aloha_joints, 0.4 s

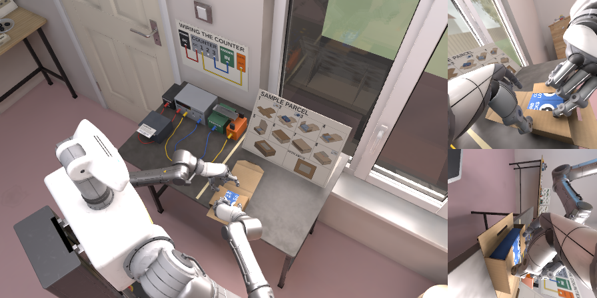R joints 24 38 -67 114 62 -27 -91, 452 24 48, 58 52 -63, -64 77 4, 52, tips 11 4 134, 16 97 136, 7 47 80, -11 43 71. L joints -3 23 -33 117 25 -42 7, 496 81 68, 18 -38 -91, -80 49 -36, 50, tips 11 -4 130, 16 -94 134, 6 -47 80, -11 -44 71. Torso joints 808. Base. Camera 51 -558 1463, 33 47 -82, 79 -62 -4
[-0.050, 0.395, -0.572, 2.036, 0.431, -0.734, 0.114, 0.48, 0.011, -0.004, 0.130, 0.016, -0.094, 0.134, 0.006, -0.047, 0.080, -0.011, -0.044, 0.071, 0.416, 0.672, -1.166, 1.981, 1.074, -0.473, -1.587, 0.50, 0.011, 0.004, 0.134, 0.016, 0.097, 0.136, 0.007, 0.047, 0.080, -0.011, 0.043, 0.071, 0.808, 0.000, 0.000, 0.000]

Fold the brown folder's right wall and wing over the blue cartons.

[-0.002, 0.450, -0.582, 2.067, 0.497, -0.758, 0.110, 0.54, 0.010, 0.002, 0.130, 0.017, -0.093, 0.134, 0.006, -0.047, 0.080, -0.011, -0.044, 0.071, 0.401, 0.657, -1.161, 1.979, 1.037, -0.487, -1.561, 0.47, 0.012, 0.008, 0.134, 0.016, 0.097, 0.136, 0.007, 0.047, 0.080, -0.011, 0.043, 0.071, 0.807, 0.000, 0.000, 0.000]
